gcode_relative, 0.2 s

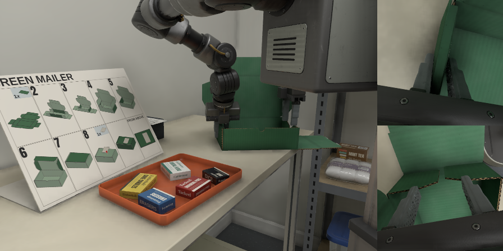R 496 -127 83, 2 0 -100, -99 13 -1, 61. L 554 105 33, 41 -10 -91, -19 -98 2, 20. Base. Camera -412 444 308, 95 -22 -23, -23 -97 -1

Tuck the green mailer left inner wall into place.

T1 G91 G1 X0.0 Y0.0 Z0.0 A0.0 B0.0 C0.0 S62.5
T2 G91 G1 X-0.1 Y1.3 Z0.7 A0.3 B-0.9 C0.2 S0.0
